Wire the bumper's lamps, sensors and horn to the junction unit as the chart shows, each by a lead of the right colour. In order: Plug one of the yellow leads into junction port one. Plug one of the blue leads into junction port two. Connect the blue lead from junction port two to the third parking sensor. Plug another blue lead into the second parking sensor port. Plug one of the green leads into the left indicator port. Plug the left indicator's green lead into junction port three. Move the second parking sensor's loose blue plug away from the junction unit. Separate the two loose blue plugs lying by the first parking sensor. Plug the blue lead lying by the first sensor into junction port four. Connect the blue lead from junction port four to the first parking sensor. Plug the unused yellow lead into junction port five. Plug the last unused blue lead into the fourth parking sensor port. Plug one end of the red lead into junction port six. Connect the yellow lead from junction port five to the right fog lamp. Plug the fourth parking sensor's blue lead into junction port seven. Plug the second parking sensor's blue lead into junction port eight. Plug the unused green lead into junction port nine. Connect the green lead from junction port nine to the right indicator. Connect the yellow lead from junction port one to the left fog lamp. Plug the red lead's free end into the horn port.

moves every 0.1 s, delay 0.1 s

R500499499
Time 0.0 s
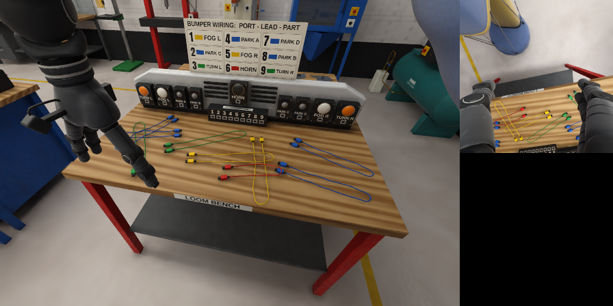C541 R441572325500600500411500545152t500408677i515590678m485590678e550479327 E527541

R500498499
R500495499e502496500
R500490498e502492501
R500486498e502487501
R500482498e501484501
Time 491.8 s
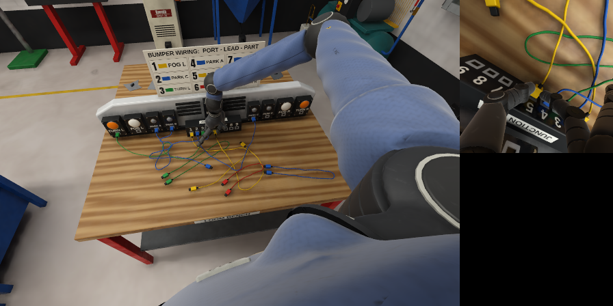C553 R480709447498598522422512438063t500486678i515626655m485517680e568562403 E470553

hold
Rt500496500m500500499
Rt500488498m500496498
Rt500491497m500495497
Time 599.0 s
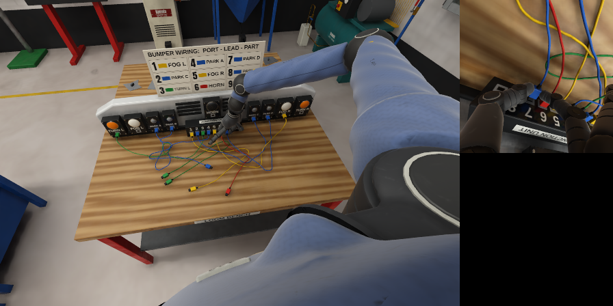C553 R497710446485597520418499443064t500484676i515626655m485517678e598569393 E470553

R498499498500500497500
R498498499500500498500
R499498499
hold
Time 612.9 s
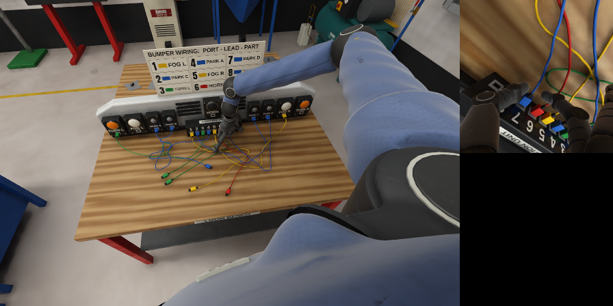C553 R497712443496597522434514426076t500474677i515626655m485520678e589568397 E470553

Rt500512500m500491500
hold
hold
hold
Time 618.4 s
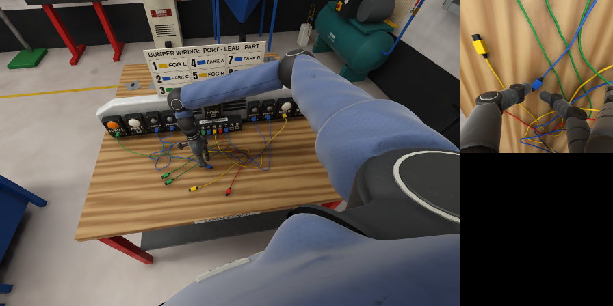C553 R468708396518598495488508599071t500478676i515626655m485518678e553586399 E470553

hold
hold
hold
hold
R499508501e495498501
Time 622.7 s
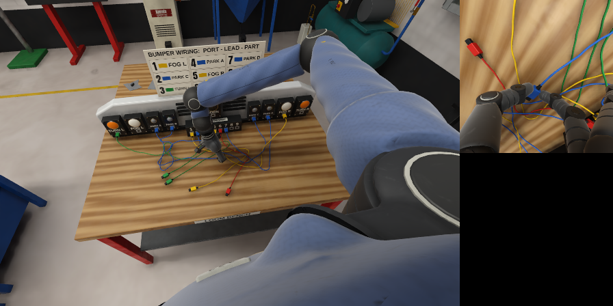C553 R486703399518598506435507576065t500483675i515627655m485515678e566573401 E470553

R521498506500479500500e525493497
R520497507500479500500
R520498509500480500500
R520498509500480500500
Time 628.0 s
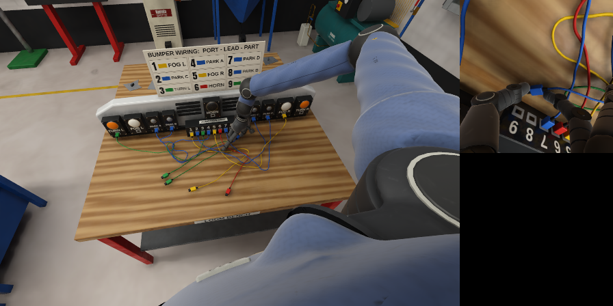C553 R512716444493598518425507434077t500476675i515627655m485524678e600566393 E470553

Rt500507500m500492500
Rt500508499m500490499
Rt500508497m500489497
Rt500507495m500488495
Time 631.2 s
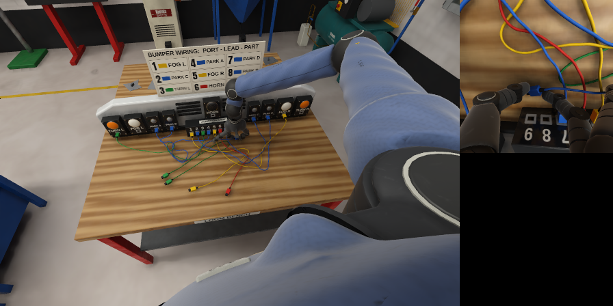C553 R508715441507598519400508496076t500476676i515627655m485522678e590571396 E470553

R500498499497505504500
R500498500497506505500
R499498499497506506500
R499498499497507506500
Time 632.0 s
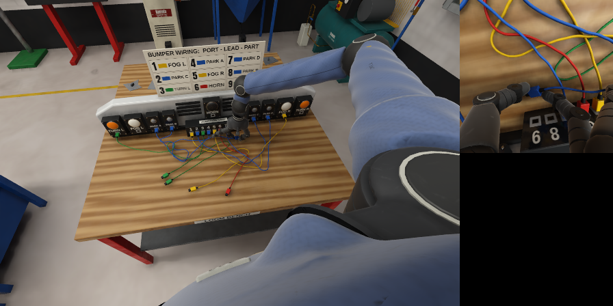C553 R508715441495599511401494511076t500476676i515627655m485522678e597572393 E470553

R500498499498506506500
R500498498499506505500
R498498498499507503500
R499499498500507501500t500501500
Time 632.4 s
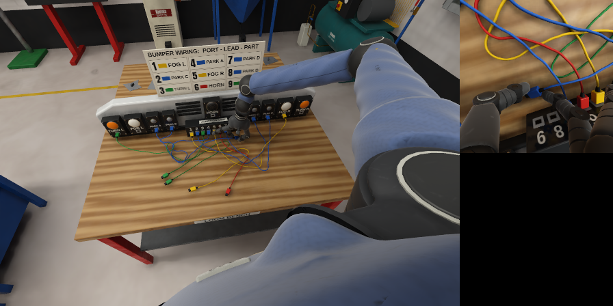C553 R508715441488599509403487520076t500476676i515627655m485522678e602573391 E470553

R499499498500507500500t500500501
R499499498500507500500
R498499498500507500500t500499500
R498499498500507500500e495501502
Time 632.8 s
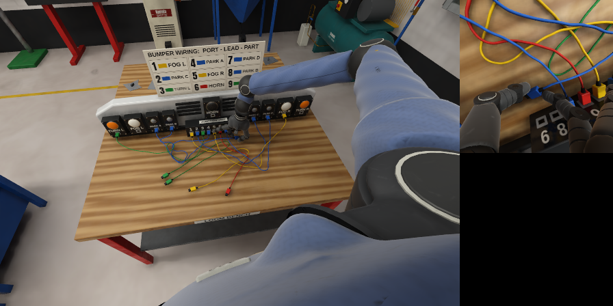C553 R507715441489599510406487531075t500477677i515627655m485522678e602574391 E470553

R498499498500507500500t500499499
R498498498500506500500
R499499498500506500500t500499500
R499498498t500500501
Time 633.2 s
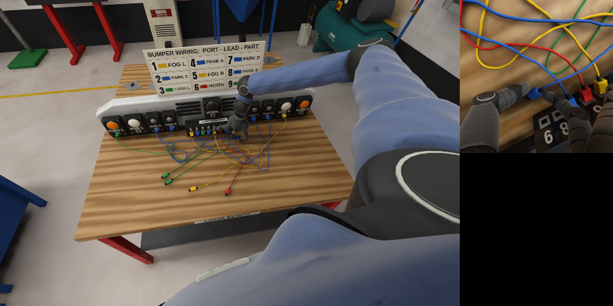C553 R507715441490599511409487540076t500476676i515627655m485522678e601574391 E470553

R499498498
hold
Rt500501500
hold
R500499499500501503500t500502500
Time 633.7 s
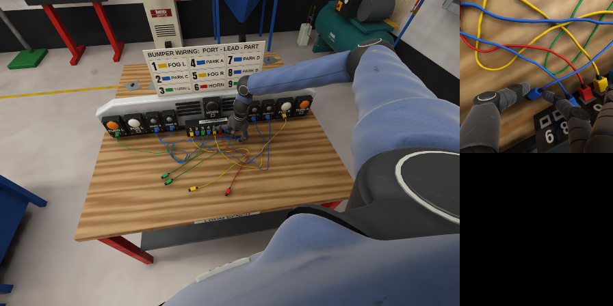C553 R507715441491599511410487542075t500476677i515627655m485522678e601575391 E470553

R500498499499502505500t500502499
R501498499499501506500t500501499
R501498499499501506500t500499500
R501498499499501506500t500498501
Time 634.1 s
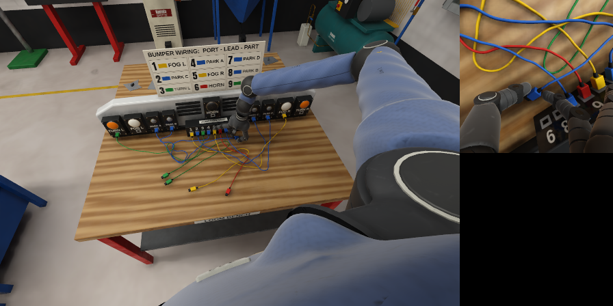C553 R507715441484598510412482543074t500478676i515627655m485522678e604575389 E470553

R501498499498501506500t500498501
R501498499498501507500t500498501
R500499499499502507500t500497501
R500499499t500496501
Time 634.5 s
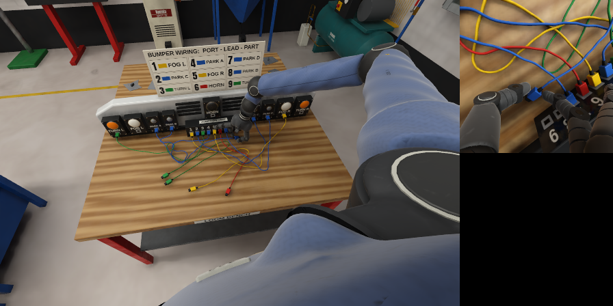C553 R507714441476597507414475545074t500478676i515625656m485522678e609576387 E470553

Rt500496501i500501500
Rt500495501
Ri500503497
Rt500506501i500505495m500492500
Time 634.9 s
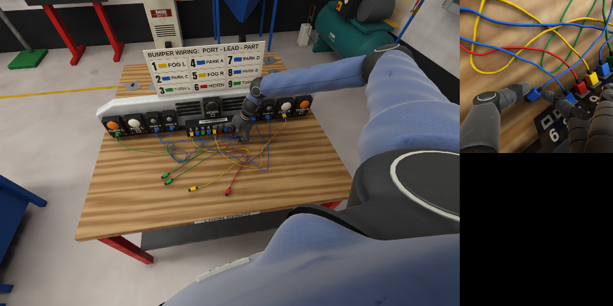C553 R507714441474596507415473545074t500476676i515624658m485522678e611576386 E470553

Rt500510502
Rt500508502
Rt500510501i500506494m500496499
Rt500510499m500492498
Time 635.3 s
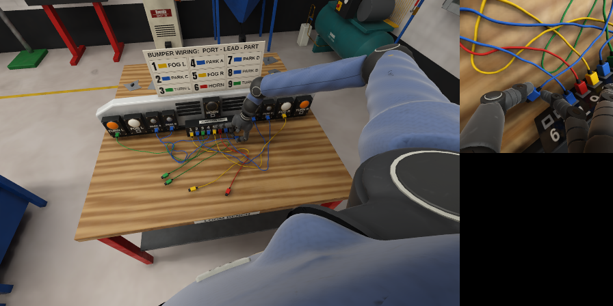C553 R507714441474596507415473546065t500484678i515625657m485518679e611576386 E470553

Rt500509497m500489496
Rt500506495i500505494m500484494
Rt500497497
Rt500493497
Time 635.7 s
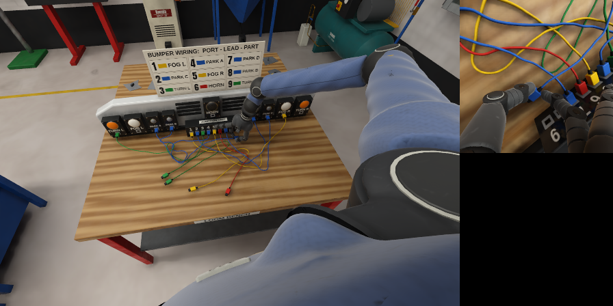C553 R507715441474596508415473545064t500486678i515626656m485519679e611576386 E470553

Rt500493497m500484493
Rt500498497i500506494m500485494
Rt500505498m500489495
hold
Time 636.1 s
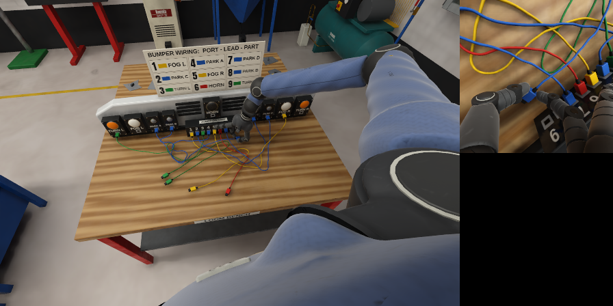C553 R507715441473596508415473545068t500476675i515625657m485509676e612576386 E470553

R500498499
R499492497m500509504
R500485495i500505494m500513505
R501480492i500505495m500514505
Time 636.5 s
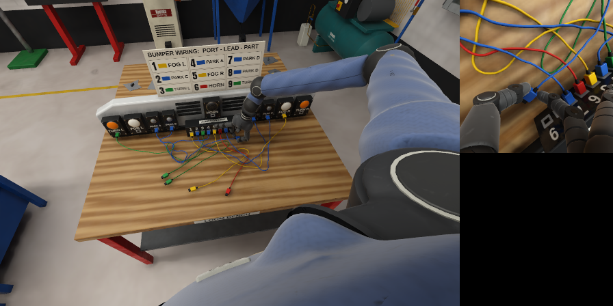C553 R507713440474596508415473546069t500479675i515628654m485514678e612575385 E470553

R501481491t500504500i500502497m500509502
R500487494i500501499m500497499
Ri500497503m500492498
Rm500491497
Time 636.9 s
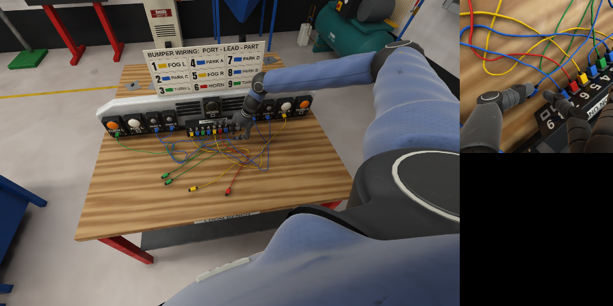C553 R507707438473596508416473546069t500484675i515629652m485522681e615573385 E470553

hold
hold
R500498498
Rt500492502m500507500
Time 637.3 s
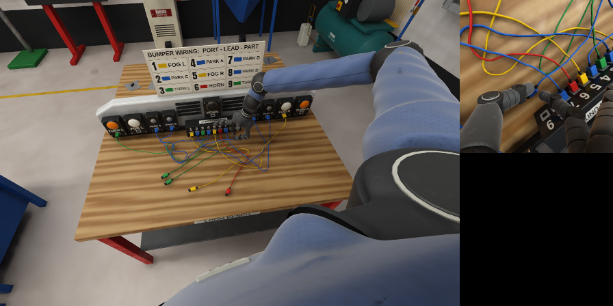C553 R507707438474596507415473546064t500484675i515626655m485515678e615573384 E470553

hold
hold
hold
hold
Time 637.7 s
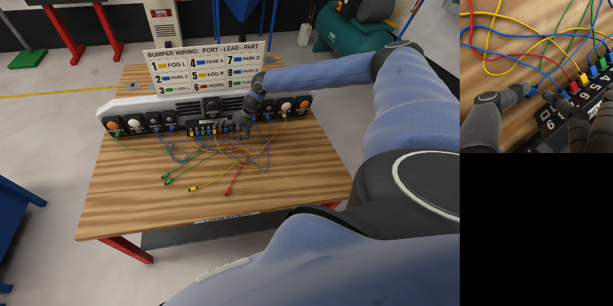C553 R507707438474596507416473546075t500477677i515626655m485522678e615573384 E470553

Rt500499500
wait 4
R499503503498498497500e484500509
R498507506497497494500
R496509507497497493500
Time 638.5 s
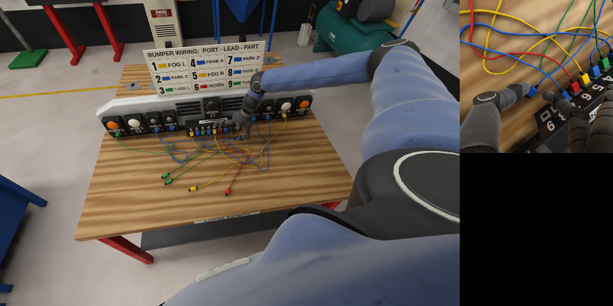C553 R507708439476597505414476545076t500476677i515626655m485522678e613572386 E470553

R497510504498498494500
R499510501
R501509499
R501505499i500500499
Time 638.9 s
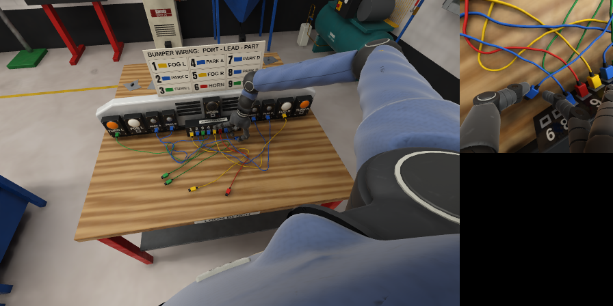C553 R507713440482598502412483543076t500476677i515626656m485522678e605574389 E470553

hold
R499499499
Ri500501500
Ri500499502
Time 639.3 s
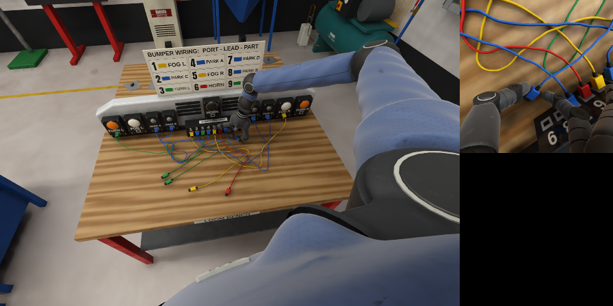C553 R507714441482598502412483544075t500476677i515626655m485522678e604575390 E470553

Rt500501500i500495505
Rt500513500i500498503m500492500
Rt500511501i500500499
Rt500511500i500503497
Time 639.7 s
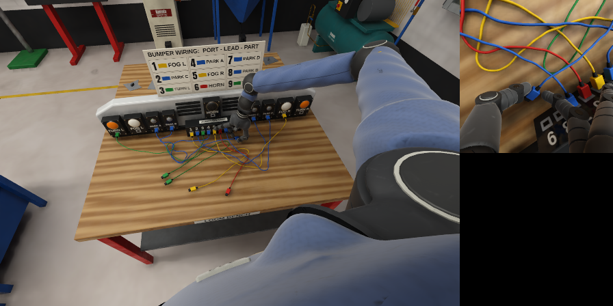C553 R507715441482598502412483544067t500482677i515623658m485519679e604575390 E470553

Rt500505499i500503497m500494499
R499498498500499500500t500503497i500506494m500491497
Rt500501496m500487495
R500498499t500498496m500485494
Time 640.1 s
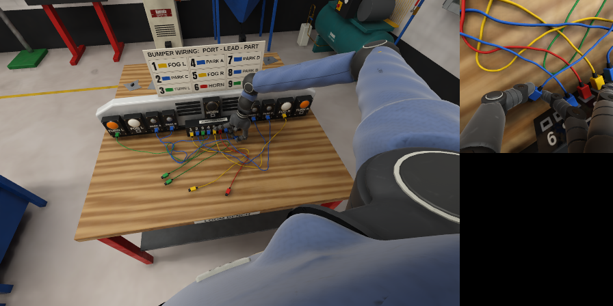C553 R507714441482598502411483543062t500485677i515623658m485517679e604575390 E470553

Rm500485494
Rt500500498
hold
hold
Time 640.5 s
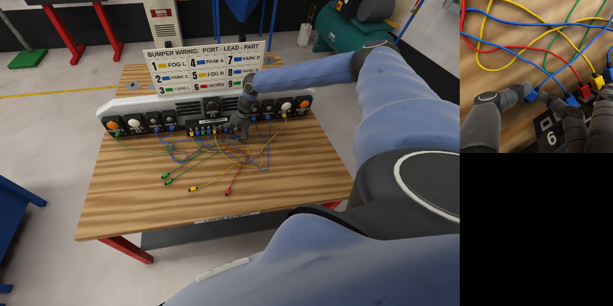C553 R507714441482598502411483543064t500479675i515624658m485509676e604575390 E470553

hold
hold
hold
hold
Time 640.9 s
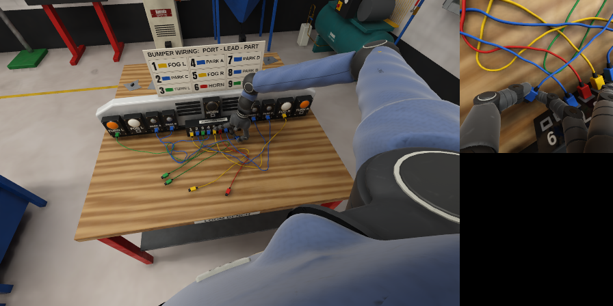C553 R507714441482598502411483543064t500479675i515624658m485508676e604575390 E470553

R500491496
R500484494
R501480492
R501481491t500508502m500509503
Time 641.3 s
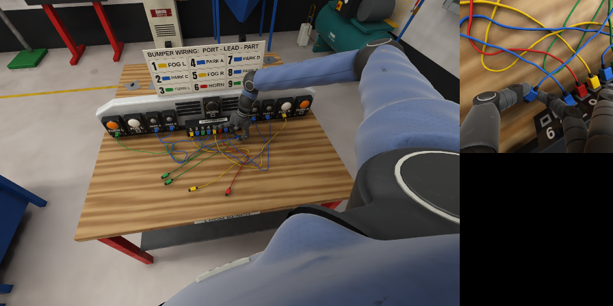C553 R507711439482598502411483543065t500478675i515624658m485508676e606574389 E470553

R500488494t500508503m500514505
Rm500517505
R499499498t500510501m500512503
Rt500505500m500501500
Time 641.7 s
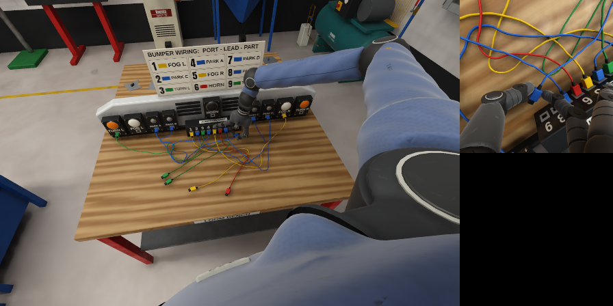C553 R507707438482598502411483543066t500485678i515624658m485523681e608572389 E470553

Rt500499499m500492498
Rt500495498m500489497
hold
hold
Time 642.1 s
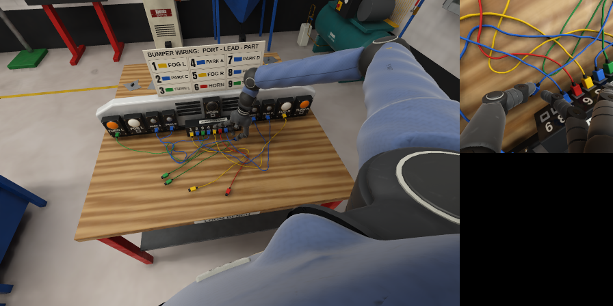C553 R507707438482598502411483543062t500486677i515624658m485518679e608572388 E470553

Rm500498499
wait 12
Rt500492500m500508500
hold
Rt500493500
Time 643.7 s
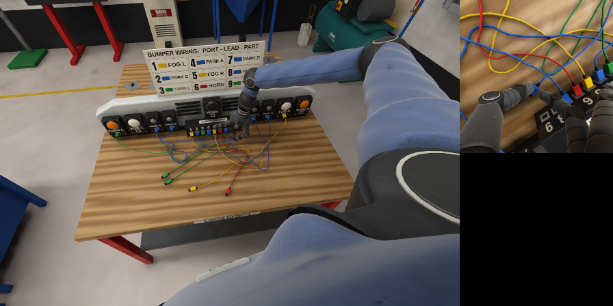C553 R507707438482598502411483543067t500481677i515624658m485518678e608572388 E470553

hold
hold
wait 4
R498504502500498500500
R496510504500497500500
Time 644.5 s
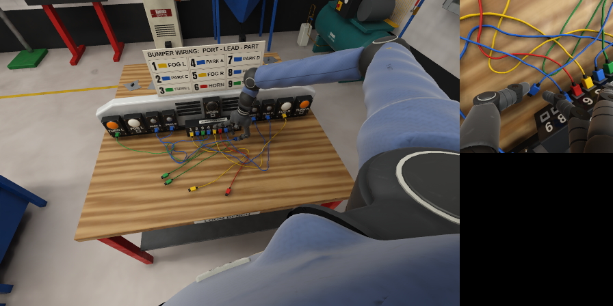C553 R507707438482598502411483543074t500476676i515624658m485523678e608572388 E470553

R496512504500497500500e487506505
R498510502e492502503
R499507500501499500500e494504502
R500507497
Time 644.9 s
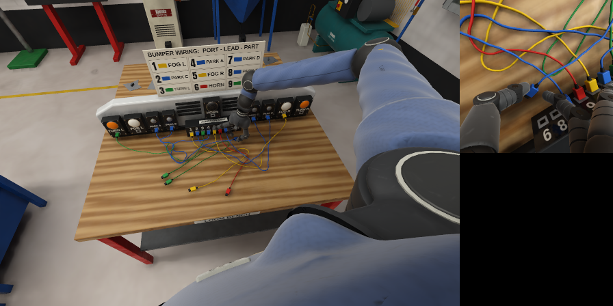C553 R506712440482598501410483539074t500476676i515624658m485523678e604573390 E470553

R500504498
hold
hold
hold
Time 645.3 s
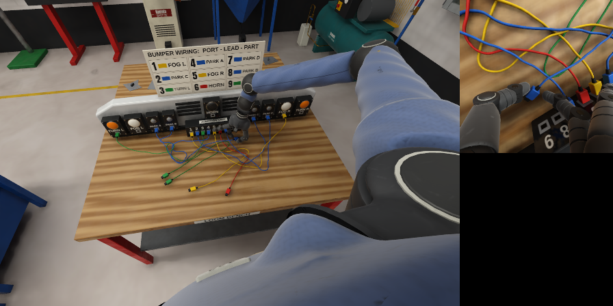C553 R506715440482598501409483539074t500476676i515624658m485523678e603575390 E470553

Rt500509500m500492500
Rt500511501
Rt500511500
Rt500505500m500496500
Rt500503498m500492499
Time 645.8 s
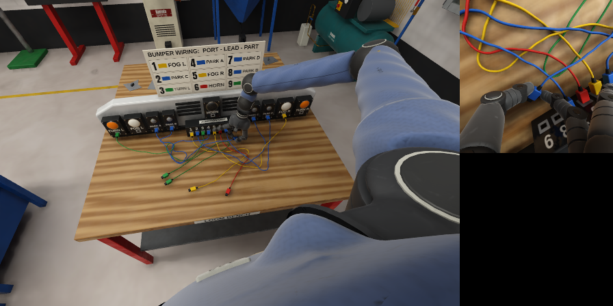C553 R506715440482598502409483539064t500485678i515624658m485519679e603575390 E470553

Rt500502497m500488497
Rt500502496m500486496
Rt500502496m500484494
Rt500505496
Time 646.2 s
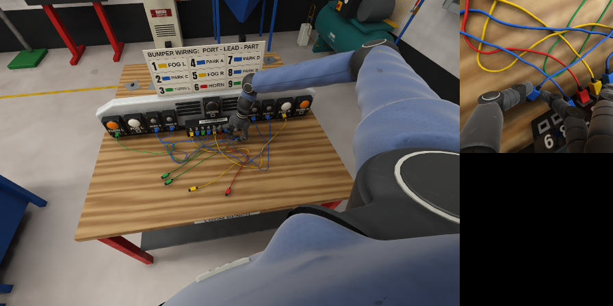C553 R506715440482598502409483539065t500482676i515624658m485515679e603575390 E470553

Rt500508497m500488495
hold
hold
hold
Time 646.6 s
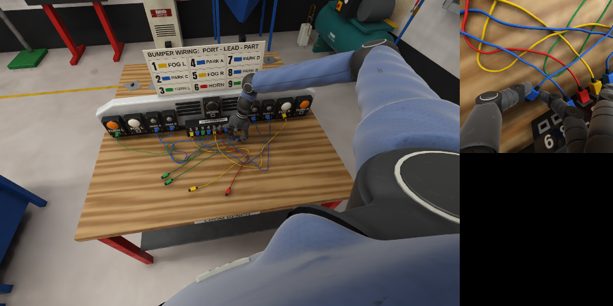C553 R506715440482598502409483539065t500481676i515624658m485513678e603575390 E470553

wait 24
Rt500496501m500508500
Rt500493501m500508499
Rt500491502
Rt500495501m500506500
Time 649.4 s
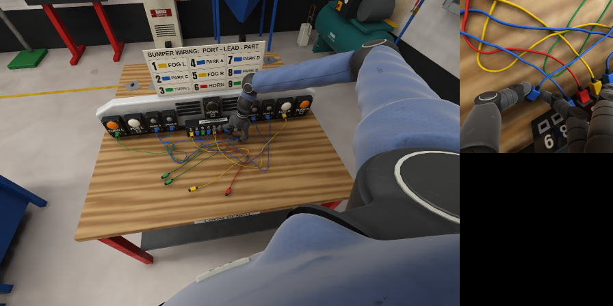C553 R506715440482598502409483539072t500477677i515624658m485519678e603575390 E470553

Rt500500501m500501501
Rt500504500m500499501
Rt500507499
Rt500508498
Rm500499500
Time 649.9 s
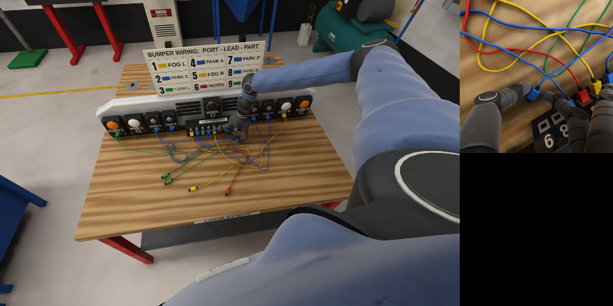C553 R506715440482598502409483539071t500478677i515624658m485521678e603575390 E470553

Rt500499500
Rt500496501
hold
hold
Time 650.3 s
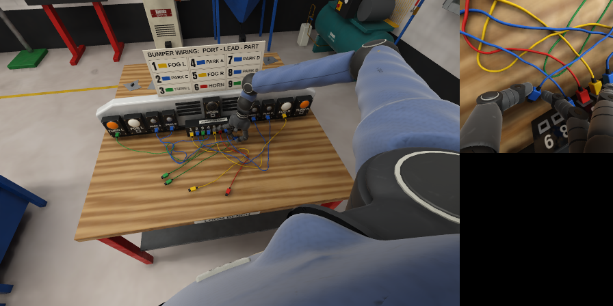C553 R506715440482598502409483539068t500481676i515624658m485520678e603575390 E470553

R500498499500499500500m500501500
R499498499500497500500t500499500
R499498499501496500500
R499498499501497500500
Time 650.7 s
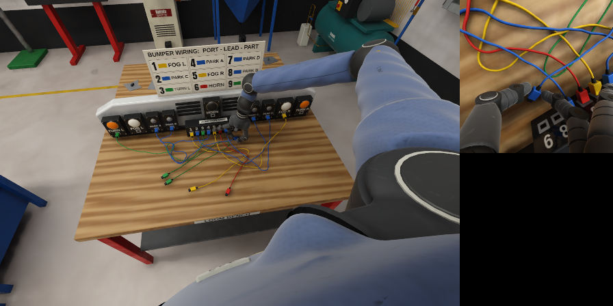C553 R506715440482598501409483537071t500479677i515624658m485520678e603574390 E470553

R499498499501497500500
R499498499500496500500
R499498499500496501500
R499498499500497501500
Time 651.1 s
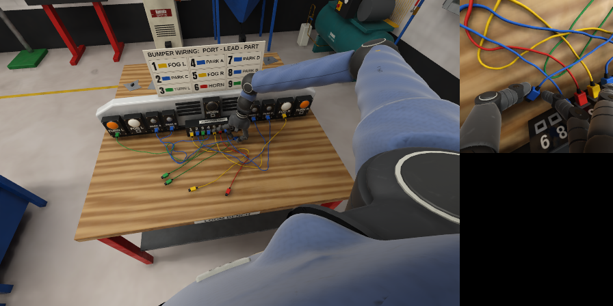C553 R506714440482598501407483532071t500478677i515624658m485521678e603574390 E470553

R500498499501497500500
R499498499501497500500
hold
R500498499500499500500
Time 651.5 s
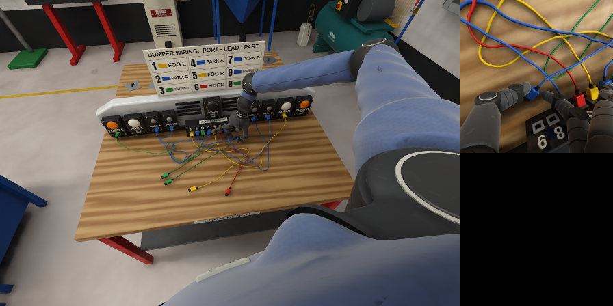C553 R505714440481598501406482527072t500478677i515624658m485521678e603574390 E470553

hold
hold
hold
Rt500506500m500494500
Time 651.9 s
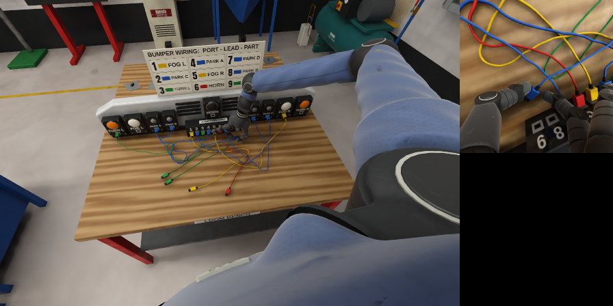C553 R506714440481598500405482526072t500478677i515624658m485521678e603574390 E470553

hold
hold
Rt500504499m500496499
Rt500505499m500494498
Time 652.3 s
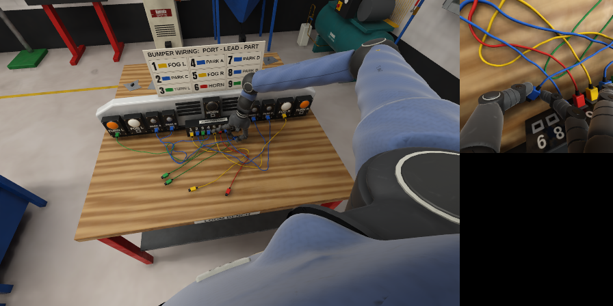C553 R506714440481598500405482527066t500482677i515624658m485517679e603574390 E470553

Rt500506498m500491497
Rt500507498m500489496
Rt500507498m500487496
Rt500508498m500486495
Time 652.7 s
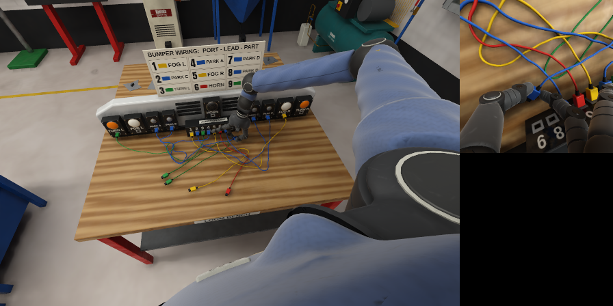C553 R506714440481598500405482527064t500483677i515624658m485516679e603574390 E470553

hold
hold
hold
R500492496
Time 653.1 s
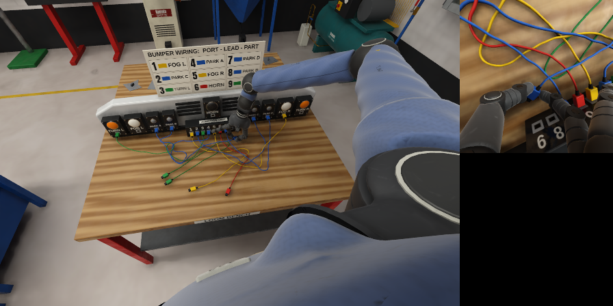C553 R506714440481598500405482527064t500483678i515624658m485516679e603574390 E470553

R500486494
R500483492
R500485490
R501490493
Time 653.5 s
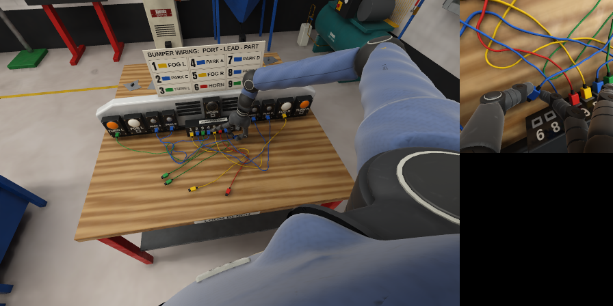C553 R506709438481598501405482527064t500483678i515624658m485516679e605572389 E470553

hold
hold
hold
R501496498501494499500
